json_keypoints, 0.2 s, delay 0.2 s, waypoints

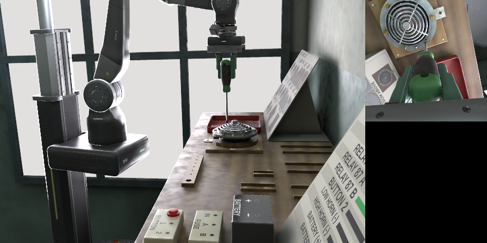R 526 -1 218, 0 1 -100, -100 2 0, 31. Base. Camera 893 -1253 378, -38 90 -23, 93 38 -4
{"arm": {"points": [526.4, -2.4, 338.4, 552.0, -2.0, 218.4, 500.6, -0.9, 218.5]}, "base": [0.0, 0.0, 0.000]}

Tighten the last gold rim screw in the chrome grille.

{"arm": {"points": [525.9, -3.8, 333.1, 539.5, -19.5, 213.1, 512.4, 12.0, 213.2]}, "base": [0.0, -0.1, 0.000]}
